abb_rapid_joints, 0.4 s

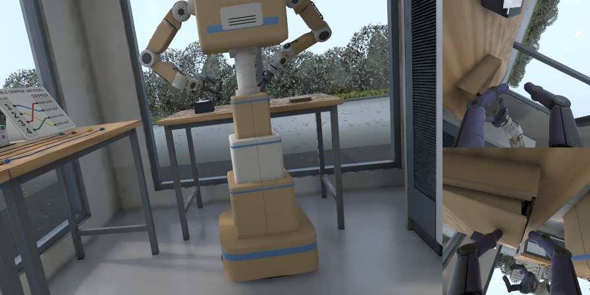R joints 41 44 -91 112 -22 -22 -62, 272 -78 912, 17 64 -75, -97 0 -22, 45, tips 0 -32 147, 0 29 147. L joints 17 50 -114 108 68 5 -122, 273 166 985, 79 -59 -15, 38 28 88, 26, tips 0 22 146, 0 -21 147. Torso joints 662. Base. Camera -1686 169 1004, 98 0 -20, -2 -99 -13
T_ROB_R: MoveAbsJ [41.4,44.2,-91.1,112.0,-22.1,-22.4,-62.1], vmax, fine, tool0;
T_ROB_R: g_MoveTo 44.9;
T_ROB_R: Set_thumb [0.0,-32.2,146.7];
T_ROB_R: Set_index [0.0,29.3,146.7];
T_ROB_L: MoveAbsJ [17.2,49.5,-114.2,107.8,68.4,5.4,-122.1], vmax, fine, tool0;
T_ROB_L: g_MoveTo 25.8;
T_ROB_L: Set_thumb [0.0,21.9,145.8];
T_ROB_L: Set_index [0.0,-20.6,146.6];
Set_torso [661.6];
Set_base [0.0,0.0,0.0];

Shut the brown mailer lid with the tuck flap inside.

T_ROB_R: MoveAbsJ [42.7,41.9,-90.8,107.1,-27.0,-17.5,-56.9], vmax, fine, tool0;
T_ROB_R: g_MoveTo 42.4;
T_ROB_R: Set_thumb [0.0,-29.0,145.5];
T_ROB_R: Set_index [0.0,29.4,147.0];
T_ROB_L: g_MoveTo 26.5;
T_ROB_L: Set_thumb [0.0,22.3,146.0];
T_ROB_L: Set_index [0.0,-20.5,146.6];
